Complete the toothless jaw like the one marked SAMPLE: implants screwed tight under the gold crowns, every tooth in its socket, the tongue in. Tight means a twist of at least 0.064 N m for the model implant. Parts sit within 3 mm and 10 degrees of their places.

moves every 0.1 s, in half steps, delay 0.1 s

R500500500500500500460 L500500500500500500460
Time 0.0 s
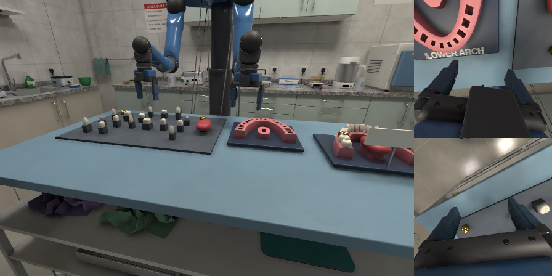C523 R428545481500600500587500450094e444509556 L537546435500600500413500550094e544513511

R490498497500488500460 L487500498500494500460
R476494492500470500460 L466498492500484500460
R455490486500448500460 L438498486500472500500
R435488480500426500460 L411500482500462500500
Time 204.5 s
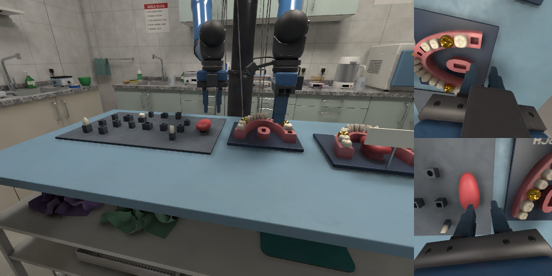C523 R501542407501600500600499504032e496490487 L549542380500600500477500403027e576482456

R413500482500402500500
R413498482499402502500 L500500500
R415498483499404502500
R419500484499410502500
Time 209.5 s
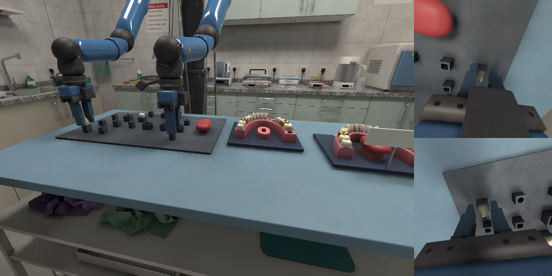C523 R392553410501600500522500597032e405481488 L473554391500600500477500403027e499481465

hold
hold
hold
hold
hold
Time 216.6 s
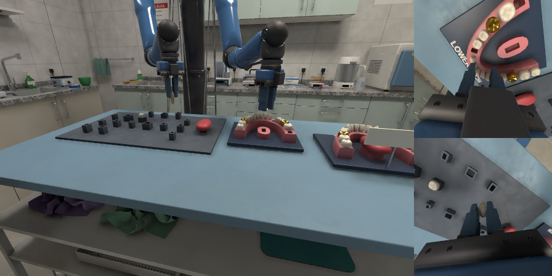C523 R464536443499600500587501550017e432498514 L548542413500600500420500439037e529499489

L382500473500548500500
L379498474500548500500
L379498474500548500500
L381500472500548500500
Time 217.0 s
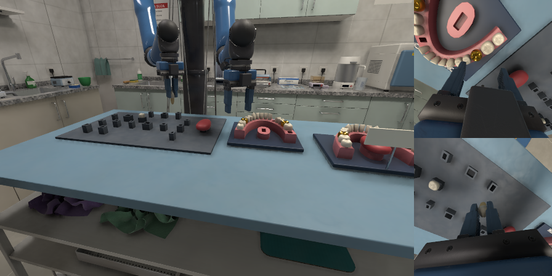C523 R464536443499600500587501550017e432498514 L519542406501600500403501476065e518497484

L382500473500546503500
L390500476500544503500
L403498479500540500500
L428498483500528500500
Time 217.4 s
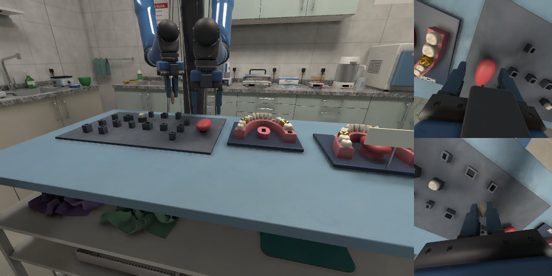C523 R464536443499600500587501550017e432498514 L493542401501600501401501511065e509493477

L453498489499518502500
L478500496
hold
L502498501
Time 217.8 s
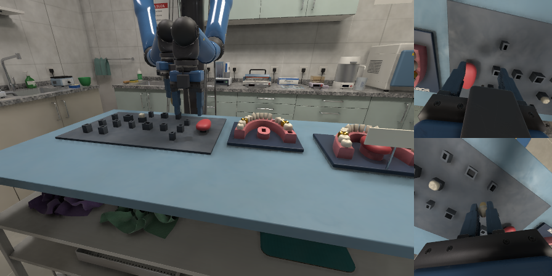C523 R464536443499600500587501550017e432498514 L484542399501600500403500523065e506491475

hold
B500501500
L500500500 B500504500
B501511500
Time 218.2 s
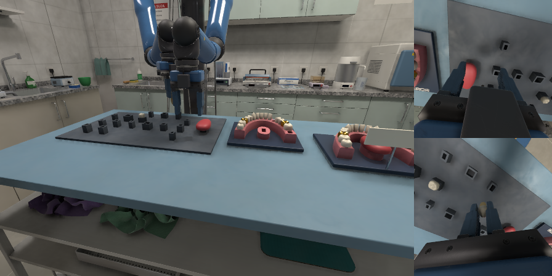C523 R464536443499600500587501550017e432498514 L484542399500600500403500523065e506491476

B502519500
B502528500
B503535500
B504541500
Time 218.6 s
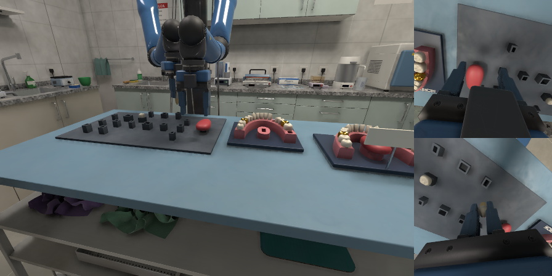C523 R471536441500600500587500550017e440498511 L491542397501600500403501522065e514491473

B504546500
B504550499
B504554499
B505557500
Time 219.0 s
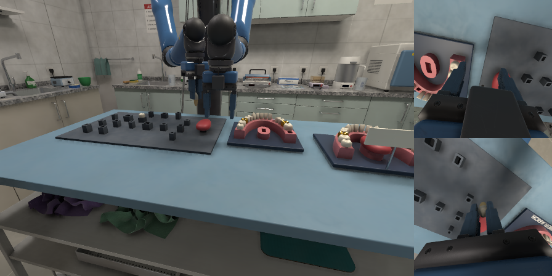C523 R494536434499600500587501550017e465498503 L514542389500600500403500523065e539491465

B505559500
B505560499
B505560499
B505558500
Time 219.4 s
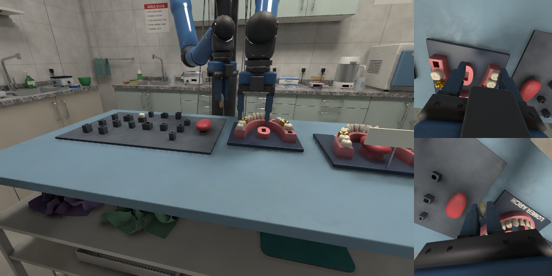C523 R519536425499600500587501550017e491498495 L539542381500600500403500523065e564491456

B505555500
B504551500
B504547500
B503542499
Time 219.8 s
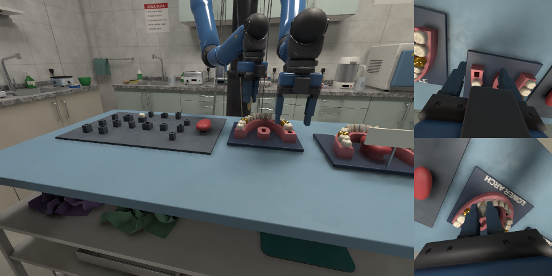C523 R542536418499600500587501550017e513498487 L563542373500600500403500523065e586491449

B503535499
B502528500
B502521500
B501514500
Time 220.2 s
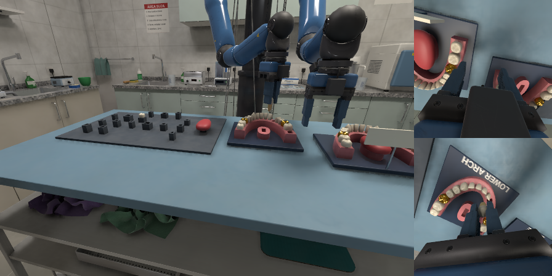C523 R555536413499600500587501550017e523498484 L576542369500600500403500523065e597491445

hold
hold
hold
hold
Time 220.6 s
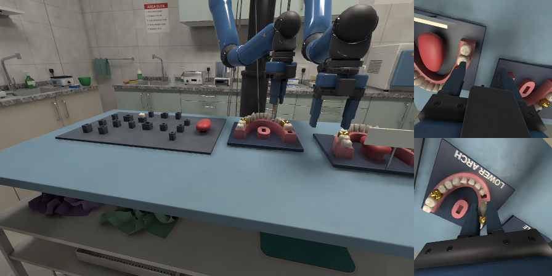C523 R558536412499600500587501550017e527498483 L579542368500600500403500523065e600491444

hold
hold
R506508499
R506518502
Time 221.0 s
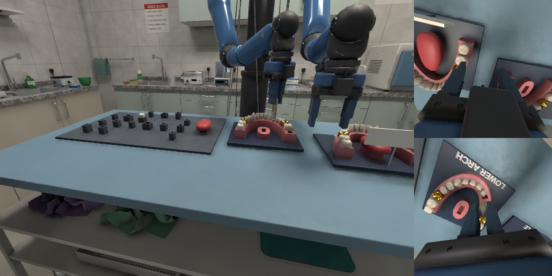C523 R558536412499600500587501550017e527498483 L578542368500600500403500523065e600491444

R503526502
R500532503
R499530502
R500526500
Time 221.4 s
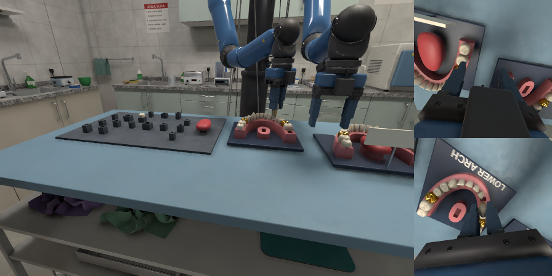C523 R559543413499600500587501550017e526499484 L578542368500600500403500523065e600491444

R500518500
R500510500
hold
hold
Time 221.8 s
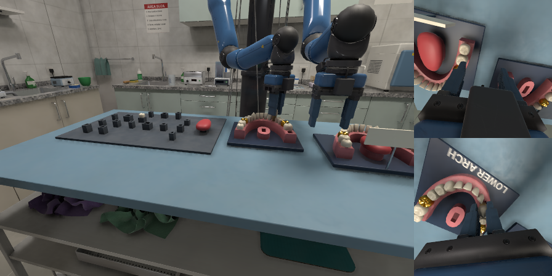C523 R559546413499600500587501550017e526499485 L578542368500600500403500523065e600491444

hold
hold
hold
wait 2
R500508500501498498500
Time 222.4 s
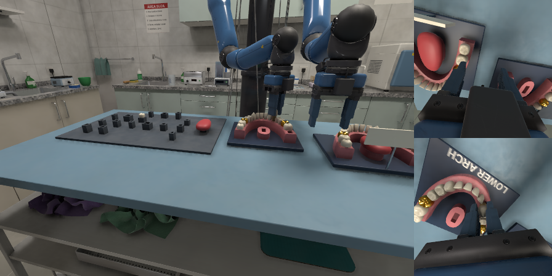C523 R559546413499600500587501550017e526499485 L578542368500600500403500523065e600491444

R500518500
R502520501
R502520501498500499514
R500516500498500499509
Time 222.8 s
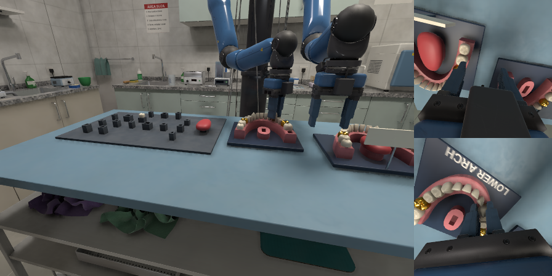C523 R559550413500600500586500550017e526499485 L578542368500600500403500523065e600491444

R500508500500500500500
hold
hold
hold
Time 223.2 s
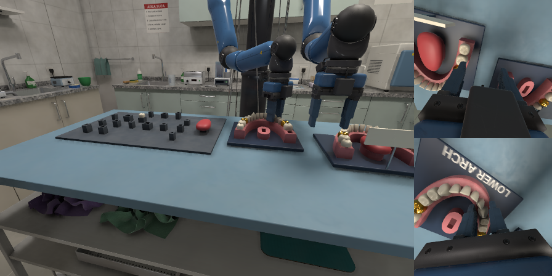C523 R559552413500600500586500550026e526499485 L578542368500600500403500523065e600491444

R500500500
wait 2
R502490501
R502480501
R500468500
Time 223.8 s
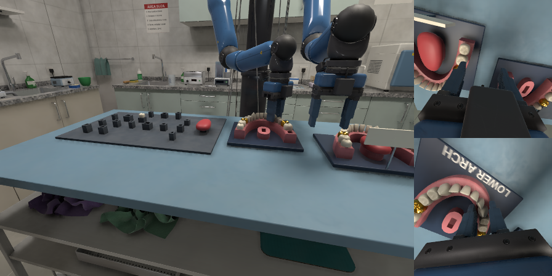C523 R559551413500600500586500550026e526499485 L578542368500600500403500523065e600491444

R500460500
R499466502
R496474502500500500509
R479486504500496500500
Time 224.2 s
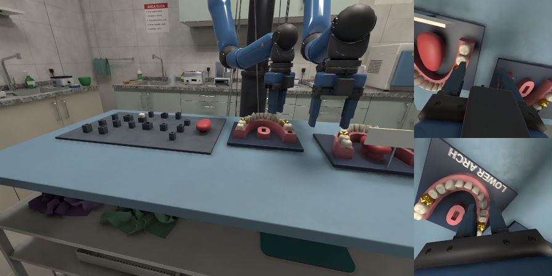C523 R559543413500600500586500550026e526499484 L578542368500600500403500523065e600491444

R456496509502492501500 L496500502
R429500514500486500500 L479500511
R405500519500482500500 L457498523
R389500524500480500500 L431498538
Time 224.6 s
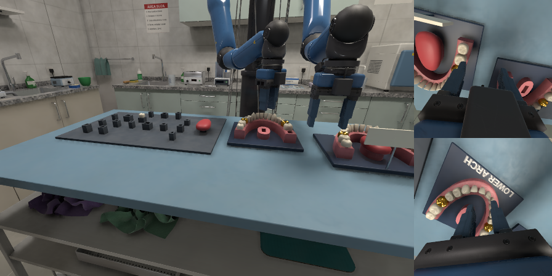C523 R550542414500600500583500556035e522501488 L577542369500600500403500523065e600491445

R382500526500478500500 L410498549
R379500526502478501500 L394498557
R381500525500478503500 L388500561
R382500523499478502500 L386500561
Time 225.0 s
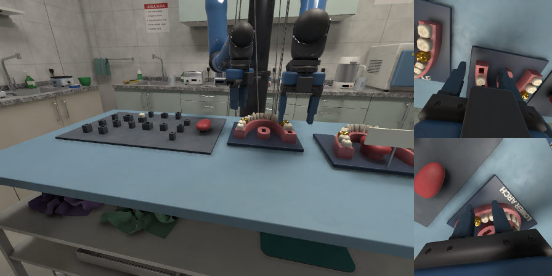C523 R524542420501600500573499568035e513504496 L557542379500600500403500523065e593493450

R381500525500478500500 L386500561
R379500524502478501500 L386500561
R379500524500478503500 L386498561
R379500524500478503500 L386498561
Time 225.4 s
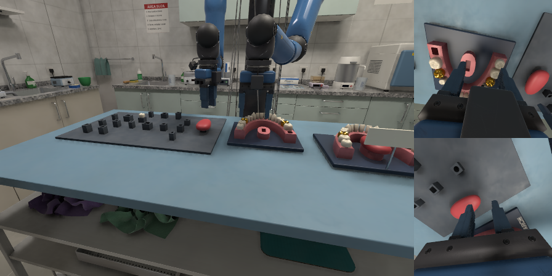C523 R494542426501600500558499581035e506506502 L529542395501600500403501523065e579490456

R379500524500478503500 L386498561
R379500524499478502500 L395498556
R377500522499478502500 L408498548
R377500522500478503500 L432500536
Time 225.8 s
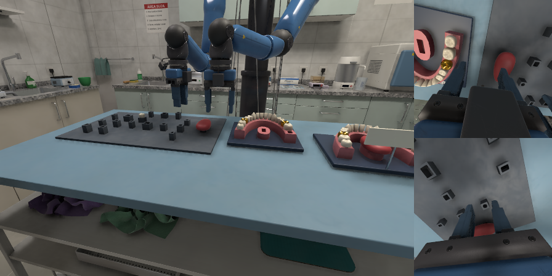C523 R467542432501600500543500590035e500505501 L505542408501600500403501523065e566484458

R380498522502478501500 L457500523
R391498521502480501500 L482500511
R404498517500482503500 L495498504
R428498513500486503500
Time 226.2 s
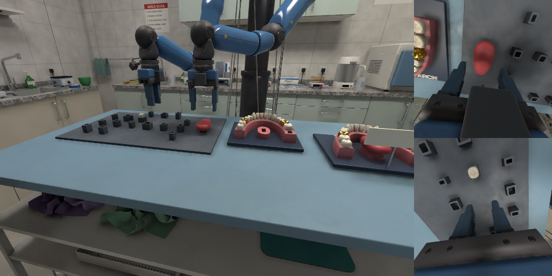C523 R445542437501600500530499595035e492503497 L496542413501600500403501523065e562481458

R453498509499492502500
R476500505
hold
R498498499
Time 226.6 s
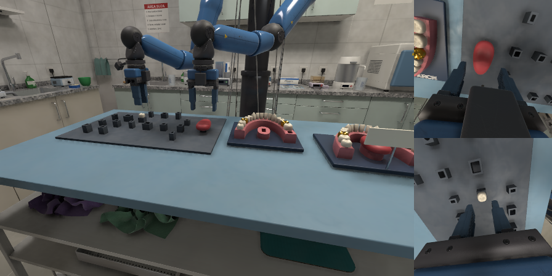C523 R433542439501600500523500597035e487501496 L496542413500600500403500523065e562481458

hold
hold
hold
R502508501502498501500 L500508500
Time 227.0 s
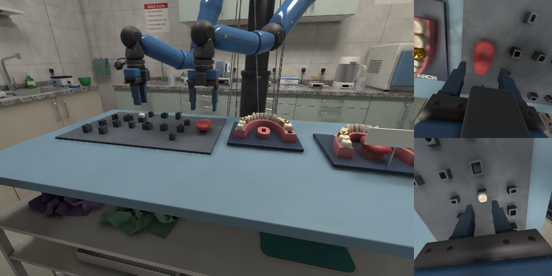C523 R433542439500600500523500597035e486501496 L496542413500600500403500523065e562481458

R502518501 L502518501
R500526500 L502528501
R500530500 L502534501
R500532500 L500534500
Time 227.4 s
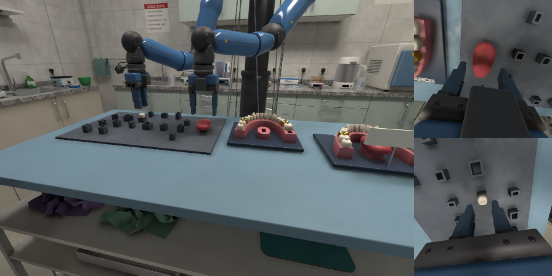C523 R433546439500600501522499597035e487501496 L496547413500600500403500523065e562481458

R500532500 L500534500
R500528500 L500532500
R500522500 L502526501
R502514501 L500516500
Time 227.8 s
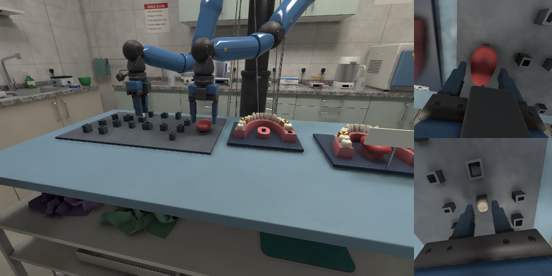C523 R433554439500600501522499597035e488502497 L496555413500600500403500523065e561480457

R502508501 L500510500
hold
hold
R500500500500500500465 L500500500500500500460
L500500500500500500460
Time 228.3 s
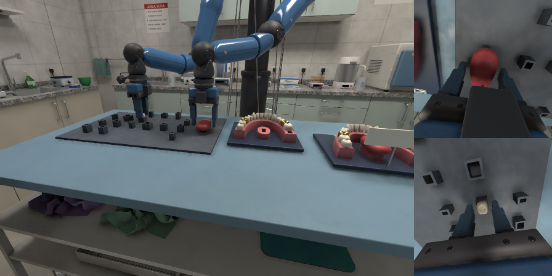C523 R433555439500600501522499597035e488502497 L496556413500600500403500523065e560479457

L500498500500500500460
L500498500500500500460
L502500501500500500460
L502500501500500500490
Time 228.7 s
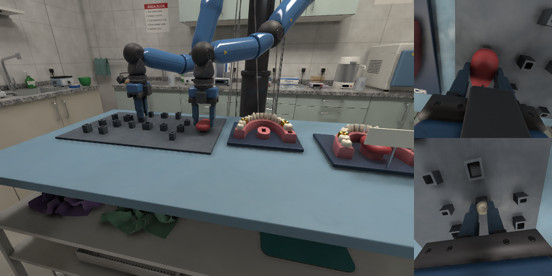C523 R433555439500600501522499597020e488502497 L496556413500600500403500523048e560479457

L502500501500500500490
L500500500500500500490
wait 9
R500488500 L500490500
R500476500497500500500 L500478500502500501500
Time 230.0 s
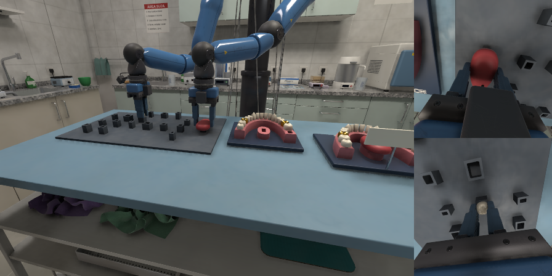C523 R433555439500600501522499597020e488502497 L496556413500600500403500523048e561479457

R500464500 L500464500
R504454501 L502454501
R518448489500506500500 L500448503
R538450476500514500500 L503450500
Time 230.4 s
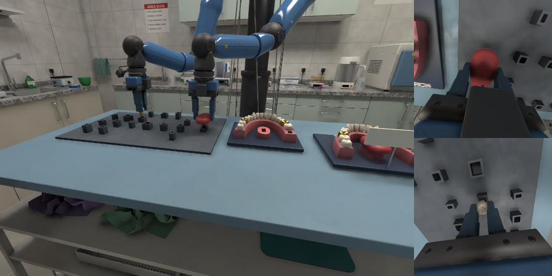C523 R434546439500600499523501597020e488502496 L496547413499600500403499523048e562481458

R562458462501522498500 L519458492
R582468452501528498500 L542470484
R596482443500534500500 L570484478
R606494440500536500500 L591494469
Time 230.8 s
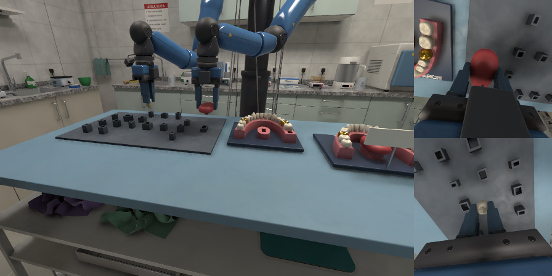C523 R448538429499600500541501591020e493502493 L503539410499600500403499523048e568486459

R609500442501536498500 L605500464
R608500444500536497500 L612502462
R607500445498538499500 L613502460
R608500447498538499500 L613500460
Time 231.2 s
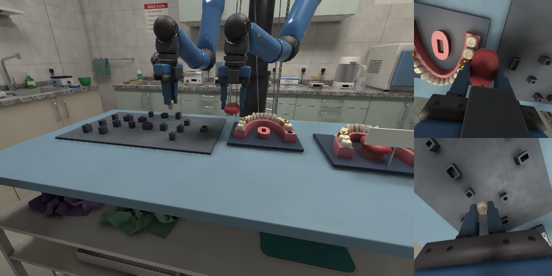C523 R473537416499600500565500576020e499501488 L526539402499600501403499523048e583494459

R609500449498536499500 L613500460
R610500451498536499500 L615500462
R612500452498538499500 L615500462
R613500453500538500500 L616500460
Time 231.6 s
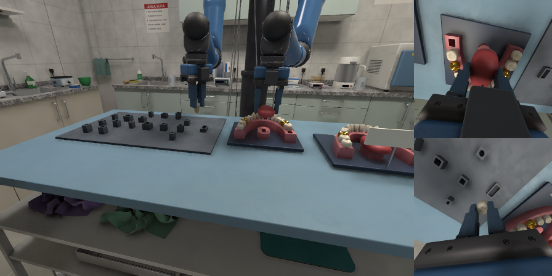C523 R497538405499600500584501554020e507499481 L552539393499600501403499523048e594498459

R614500456501536498500 L614500459
R613500458498536499500 L613500460
R613500460498538499500 L613500460
R615498462498538499500 L612500462
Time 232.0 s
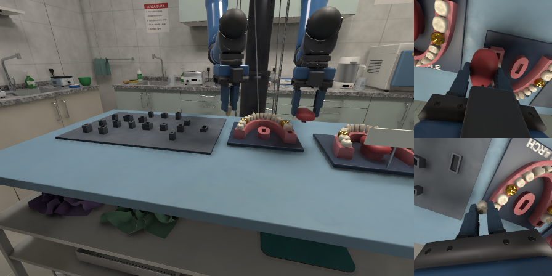C523 R523538394499600500596501529020e516493471 L577539384499600501403499523048e603498457

R617498466498538499500 L605500464
R615498467498536499500 L593500467
R607498471498534499500 L567498475
R594498476498530499500 L544498485
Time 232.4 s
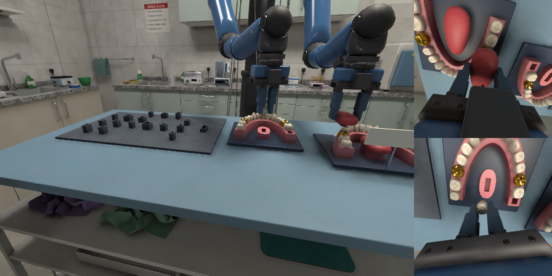C523 R545538388499600500600501504020e525487464 L597540376499600501403499523048e609497454

R569500482498522499500 L520498493
R543500490500514497500
R520498497500508497500
hold
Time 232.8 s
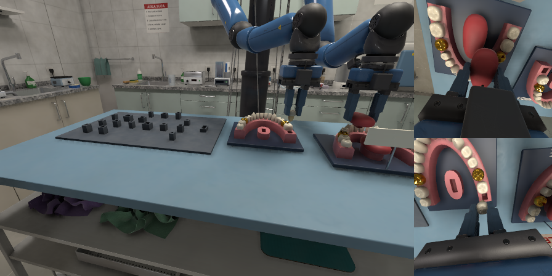C523 R562538383499600500599501486020e533479458 L604540374499600501403499523048e611497452

hold
R498500499
hold
hold
